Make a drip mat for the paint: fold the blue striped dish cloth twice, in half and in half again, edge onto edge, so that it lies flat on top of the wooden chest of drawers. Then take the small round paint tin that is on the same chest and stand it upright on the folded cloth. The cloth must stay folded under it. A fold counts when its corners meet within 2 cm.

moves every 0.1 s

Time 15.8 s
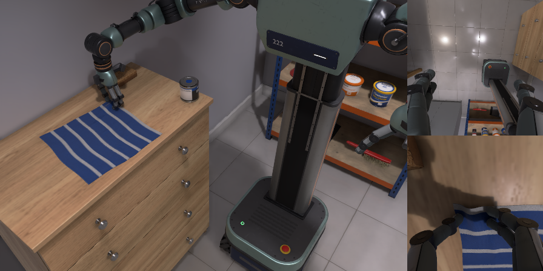C543 R413709518500600500574500433037t500472646i512527647m488526647e471643573 L602642377500600500420500560126t500575645i512426647m488426647e659550421

Rt500505500i500495500m500495500
Rt500505500i500495500m500495500
R501502501t500505500i500495500m500495500
Rt500505500i500495500m500495500
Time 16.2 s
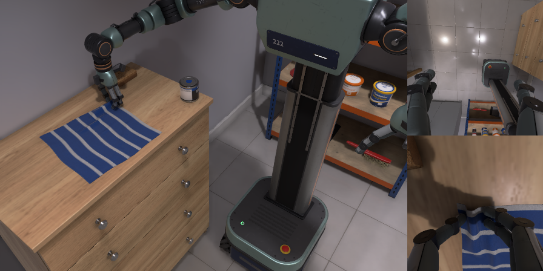C543 R413709518500600500574500433027t500477645i512521646m488521647e471644573 L602642377500600500420500560126t500575645i512426647m488426647e659550421

Rt500505500i500496500m500495500
Rt500505500i500496500m500495500
Rt500504500i500496500m500495500
Rt500504500i500496500m500495500
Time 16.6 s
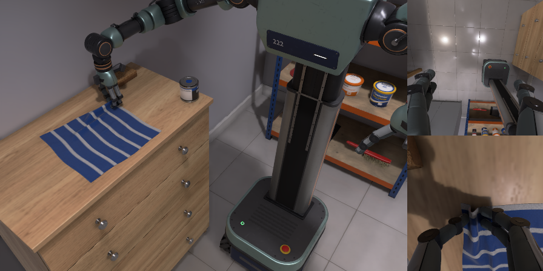C543 R413709518500600500574500433016t500483645i512516646m488515647e471644573 L602642377500600500420500560126t500575645i512426647m488426647e659550421

Rt500504500i500496500m500495500
Rt500504500i500496500m500495500
Rt500504500i500496500m500495500
Rt500504500i500496500m500495500
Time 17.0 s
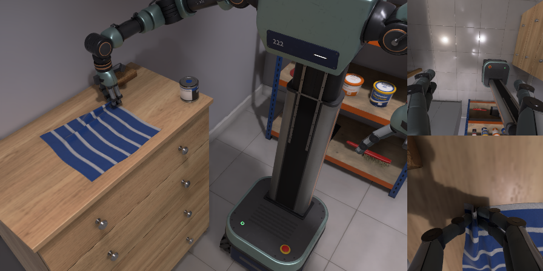C543 R413709518500600500574500433006t500487645i512511646m488510647e471644573 L602642377500600500420500560126t500575645i512426647m488426647e659550421

Ri500496500m500495500
Rt500503501i500496501m500495500
Rt500503501i500496501m500495500
Rt500504500i500496500m500495500
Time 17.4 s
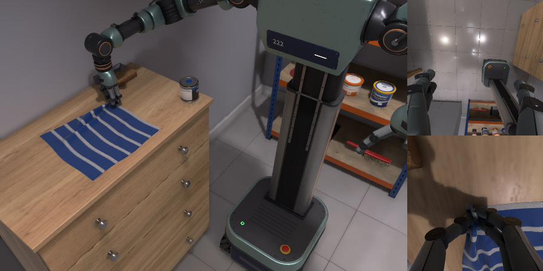C543 R413709518500600500574500433000t500490646i512507647m488506647e471643573 L602642377500600500420500560126t500575645i512426647m488426647e659550421

Rt500501500i500494500m500494500
Ri500494499m500497499
Rt500509496i500494497m500493496
Rt500517492i500489494m500487493
R501502502t500522489i500485492m500483491
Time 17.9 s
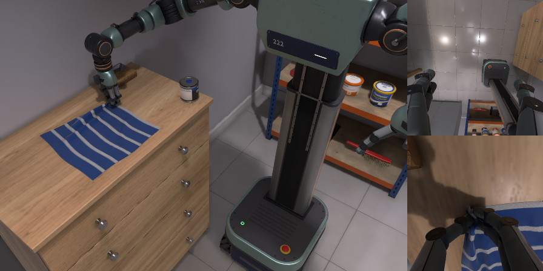C543 R413709518500600500574500433000t500491646i512504647m488504647e471644573 L602642376500600500420500560126t500575645i512426647m488426647e659550421

hold
hold
hold
R504489502502501498500
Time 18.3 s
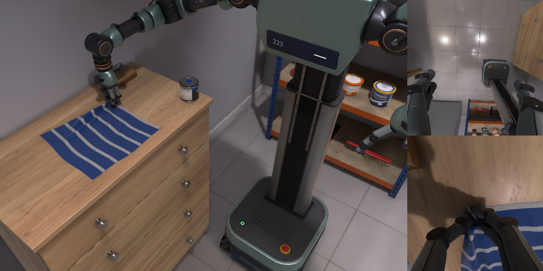C543 R414709518501600500574499433000t500492645i512504647m488504647e471643573 L602642377500600500420500560126t500575645i512426647m488426647e659550421

R509478504505504496500
R516472503507509496500
R522470501507513497500
R520471495505515499500
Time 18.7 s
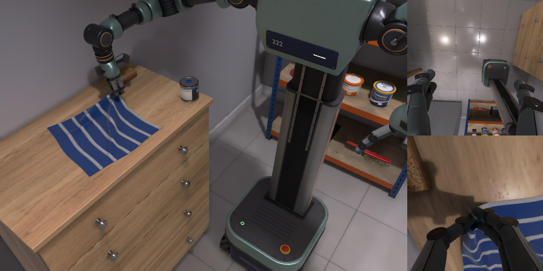C543 R420697519506599509563503423000t500492645i512504647m488504647e469637575 L602642377500600500420500560126t500575645i512426647m488426647e659550421

R516472489504517500500
R513474483501517501500
R510476480498517503500
R510478478496517504500
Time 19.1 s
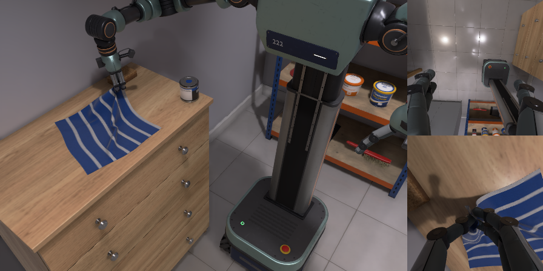C543 R425686511505600507541505409000t500493645i512504647m488504647e467636573 L602642376500600500420500560126t500575645i512426647m488426647e659550421

R512480476495516504500
R515486476495513503500
R515491478495510503500
R510496488497506502500
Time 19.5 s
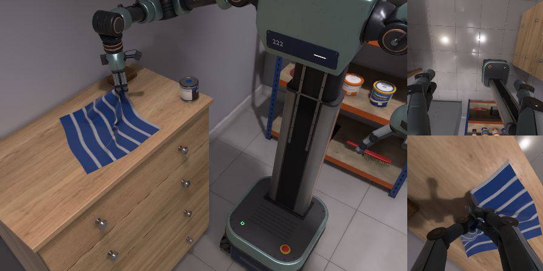C543 R431681501500600500524500403000t500493645i512504647m488504647e467639570 L602642377500600500420500560126t500575645i512426647m488426647e659550421

R504499497
hold
hold
hold
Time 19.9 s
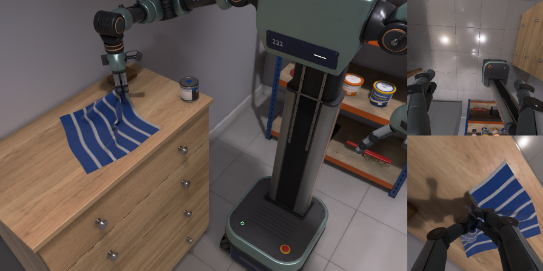C543 R431681500500600500523499403000t500493645i512504647m488504647e467639570 L602642377500600500420500560126t500575645i512426647m488426647e659550421

hold
R508501493499498500500
R516503484499497500500
R522505479499494501500
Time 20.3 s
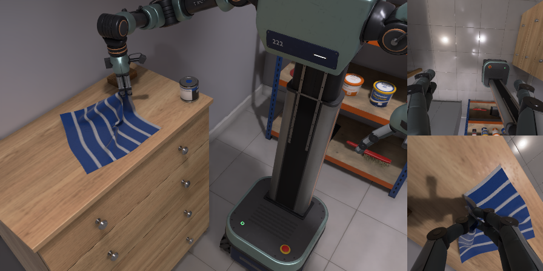C543 R435683496500600498527498404000t500493645i512504647m488504647e468644567 L602641377500600500420500560126t500575645i512426647m488426647e659550421

R525507479499492501500
R526512487500490500500
R526517497500489500500
R525522502500488500500
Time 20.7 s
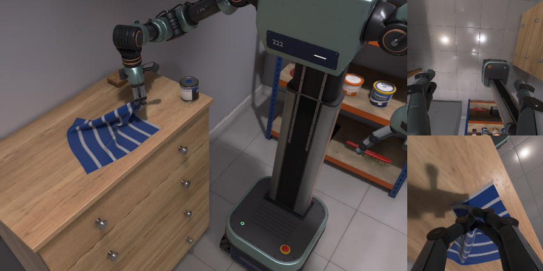C543 R446689491500600498542499409000t500493645i512504647m488504647e472655563 L602642376500600500420500560126t500575645i512426647m488426647e659550421

R522525503500488500500
R520527499500489500500 L501499501
R519527494501490500500
R516524493501492500500
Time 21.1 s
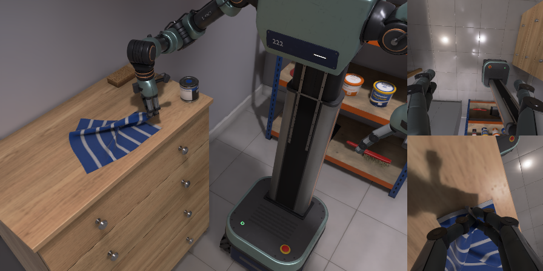C543 R455701490500600499556499417000t500493645i512504647m488504647e480664562 L602641377500600500420500560126t500575645i512426647m488426647e659550421

R511519495500495500500
R506510499500498500500
hold
hold
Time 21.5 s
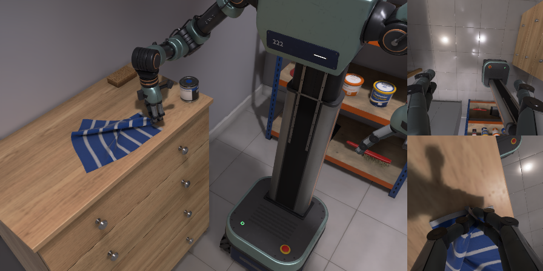C543 R457705489500600499558499419000t500493645i512504647m488504647e485670560 L602642376500600500420500560126t500575645i512426647m488426647e659550421

R500499501
hold
hold
R500499500
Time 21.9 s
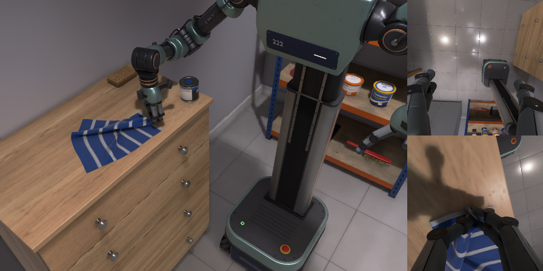C543 R457705489500600499558499419000t500493645i512504647m488504647e485670560 L602642376500600500420500560126t500575645i512426647m488426647e659550421

hold
hold
hold
R491491505
R482482509
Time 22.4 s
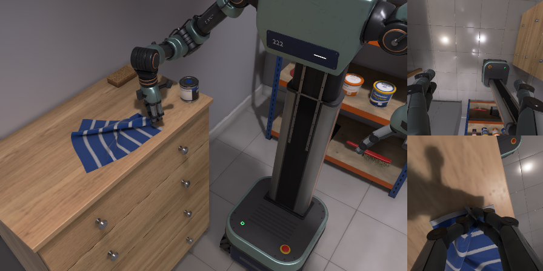C543 R455704490500600499558499419000t500493645i512504647m488504647e483668561 L602642376500600500420500560126t500575645i512426647m488426647e659550421

R476476513
R473475515
R472474516500500500500
R472475517501500499500
